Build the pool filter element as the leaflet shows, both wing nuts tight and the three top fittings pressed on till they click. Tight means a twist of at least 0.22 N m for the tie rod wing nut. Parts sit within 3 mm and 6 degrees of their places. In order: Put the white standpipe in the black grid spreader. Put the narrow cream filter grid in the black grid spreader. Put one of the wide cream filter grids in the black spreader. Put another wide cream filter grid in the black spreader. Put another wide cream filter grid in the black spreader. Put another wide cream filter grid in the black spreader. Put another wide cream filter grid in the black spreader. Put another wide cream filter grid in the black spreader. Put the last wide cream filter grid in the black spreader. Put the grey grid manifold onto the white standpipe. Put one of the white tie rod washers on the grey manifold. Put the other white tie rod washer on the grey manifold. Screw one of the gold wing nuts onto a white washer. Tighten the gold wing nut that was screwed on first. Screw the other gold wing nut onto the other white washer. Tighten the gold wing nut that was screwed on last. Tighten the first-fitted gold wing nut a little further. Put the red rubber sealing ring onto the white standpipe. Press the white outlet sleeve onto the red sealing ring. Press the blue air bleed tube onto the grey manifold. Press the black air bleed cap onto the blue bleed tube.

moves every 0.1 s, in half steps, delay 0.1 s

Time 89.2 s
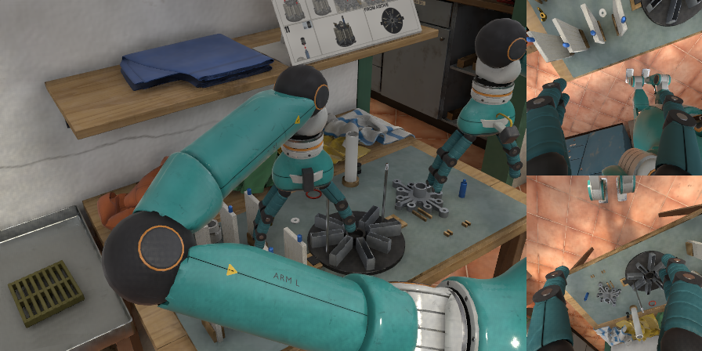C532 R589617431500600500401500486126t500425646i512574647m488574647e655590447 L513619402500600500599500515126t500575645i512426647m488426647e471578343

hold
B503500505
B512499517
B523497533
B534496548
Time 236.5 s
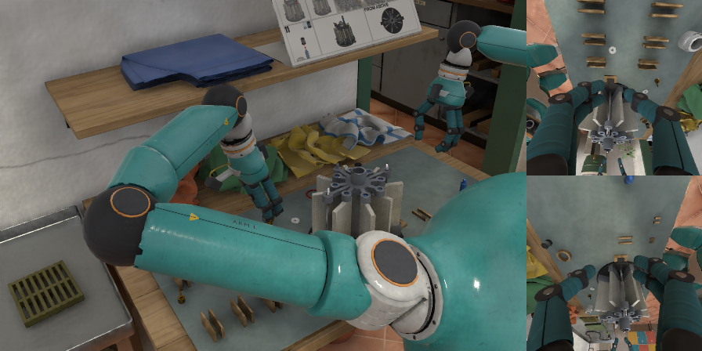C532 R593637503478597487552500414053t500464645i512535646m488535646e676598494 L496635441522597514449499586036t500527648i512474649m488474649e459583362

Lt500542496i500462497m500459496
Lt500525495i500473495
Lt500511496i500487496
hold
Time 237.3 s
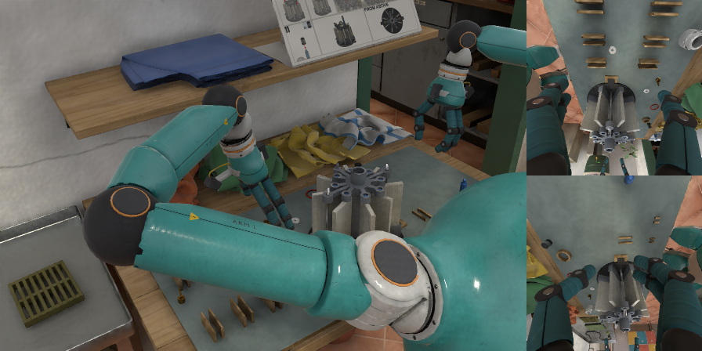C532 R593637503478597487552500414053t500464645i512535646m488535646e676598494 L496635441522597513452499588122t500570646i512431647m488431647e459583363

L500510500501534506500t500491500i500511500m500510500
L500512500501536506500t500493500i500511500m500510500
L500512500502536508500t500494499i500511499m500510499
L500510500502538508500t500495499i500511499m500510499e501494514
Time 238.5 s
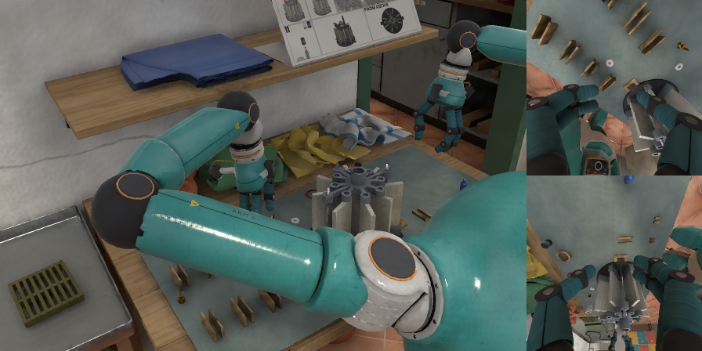C532 R593637503478597487552500414053t500464645i512535646m488535646e677598494 L495642441513599501531495595048t500538638i512473631m488473631e458583371

L502512500501538506500t500492494i500503500m500503500e502496510
L500512502501538506500t500494498m500503500
L500512500503536505500t500502502
L500512500501536506500t500499501i500505498m500506498
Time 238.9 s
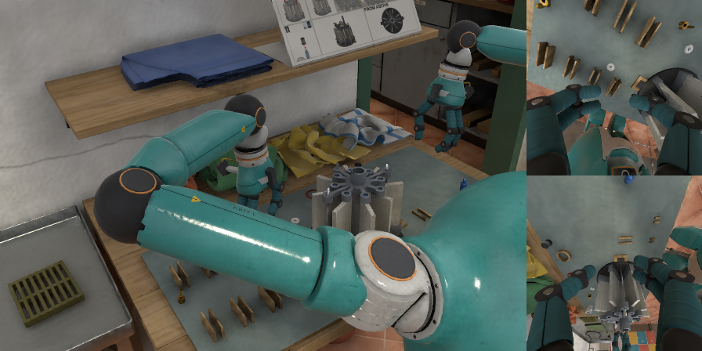C532 R593637503478597487552500414053t500464645i512535646m488535646e676598494 L495645440508600500556496582035t500528630i512476631m488476631e458583373

L500512500501538506500t500497499i500501500m500501500
L502514500501538504500i500499500m500499500
L502514500503536503500
L500514500503536503500
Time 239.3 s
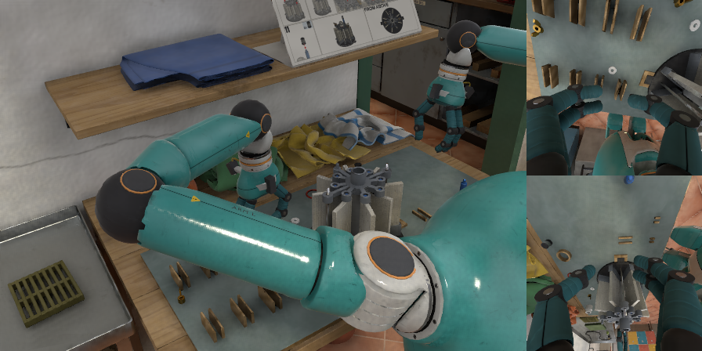C532 R593637503478597487552500414053t500464645i512535646m488535646e677598494 L496648440505600499577497563031t500526630i512477630m488477630e458584375

L500516498501536504500
L500516498500538502500e501500504
L500514500500538502500
L500514500503538503500
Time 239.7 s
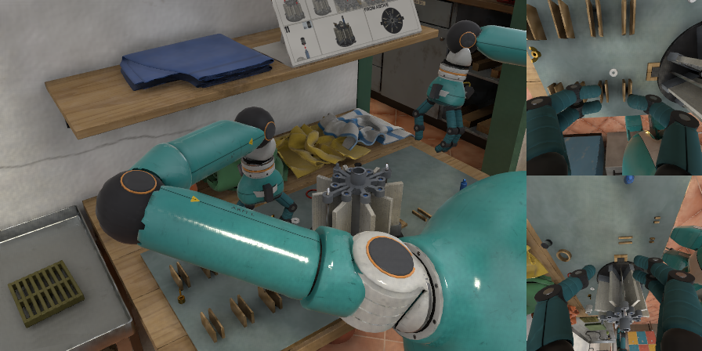C532 R593637503478597487552500414053t500464645i512535646m488535646e677598494 L495651440502600499592498539032t500525629i512476630m488476630e458585376

L502516498502538502500
L502516498500536502500
L500516500500536502500
L500518500500538500500
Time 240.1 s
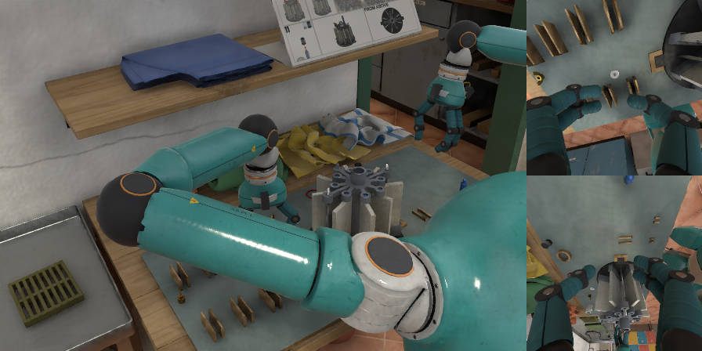C532 R593637503478597487552500414053t500464645i512535646m488535646e677598494 L496655440500600500600500509032t500525629i512476630m488476630e457587376

L500518500500538500500
L500518500500538500500
L502518500500536500500e498502502
L502518498500536500500
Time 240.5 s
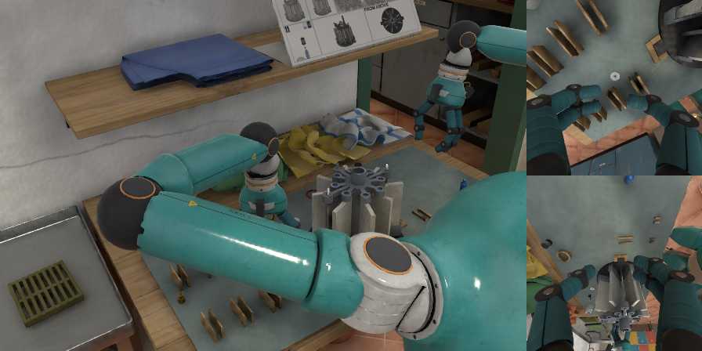C532 R593637503478597487552500414053t500464645i512535646m488535646e677598494 L496658440500600500599500484032t500525629i512476630m488476630e457589377

L502518498502538500500
L502520498500538500500
L500518500500536500500
L500518500500538500500
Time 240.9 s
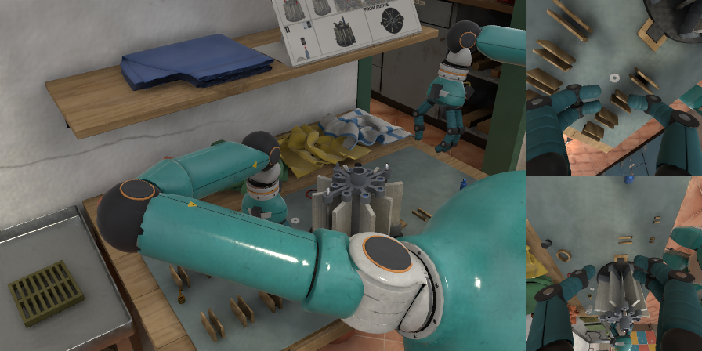C532 R593637503478597486552500414053t500464645i512535646m488535646e677597494 L496662439500600500590500457032t500525629i512476630m488476630e456590377

L500518498500538500500
L500518500500536500500
L500516500500536500500e501502504
L500516500500532500500
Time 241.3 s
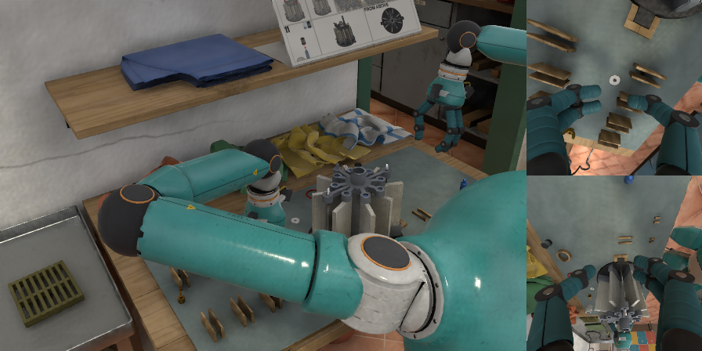C532 R593637503478597487552500414053t500464645i512535646m488535646e677597494 L496666439500600500574500433032t500525629i512476630m488476630e456593378

L500512498500528500500
L500510500500520500500
L500508500500514500500
L502504500500508500500
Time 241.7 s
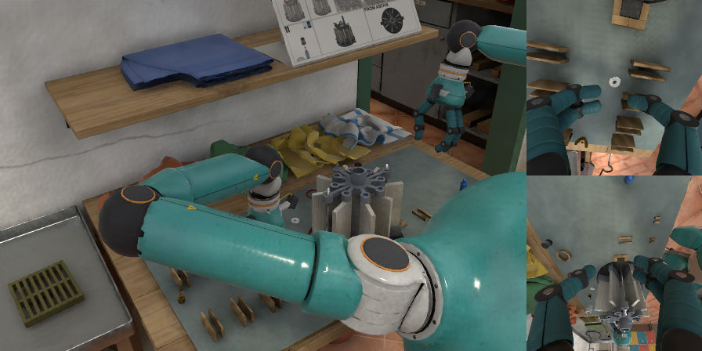C532 R593637503478597487552500414053t500464645i512535646m488535646e676598494 L496669439500600500561500420032t500525629i512476630m488476630e456593379

hold
L500500500
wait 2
L500506500
L500514498
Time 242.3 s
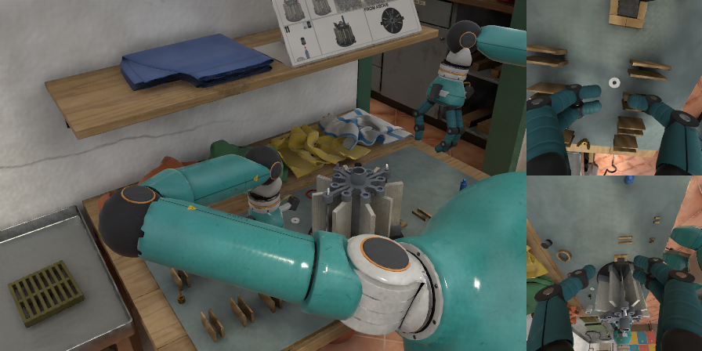C532 R593637503478597487552500414053t500464645i512535646m488535646e676598494 L496669439500600500559500419032t500525629i512476630m488476630e456594379

L502522498
L502528500
L500532500
L500530500
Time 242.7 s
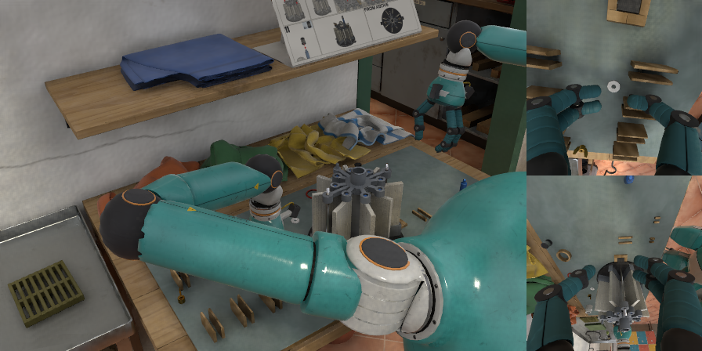C532 R593637503478597487552500414053t500464645i512535646m488535646e676598494 L496674439500600500559500419032t500525629i512476630m488476630e455595380

L500526498
L502522498
L502516498
L500512500
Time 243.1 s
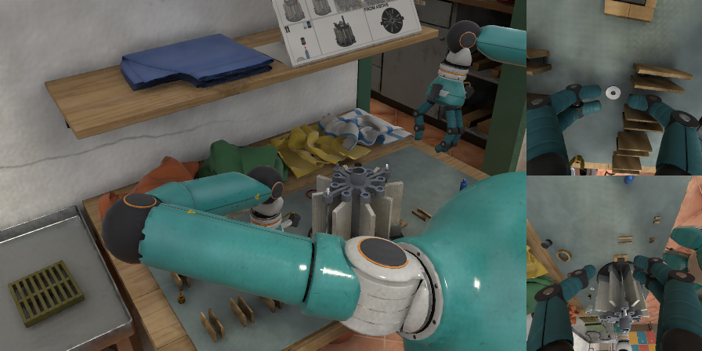C532 R593637503478597487552500414053t500464645i512535646m488535646e676598494 L496680439500600500559500419032t500525629i512476630m488476630e455598381

L500506500
hold
hold
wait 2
L500504500
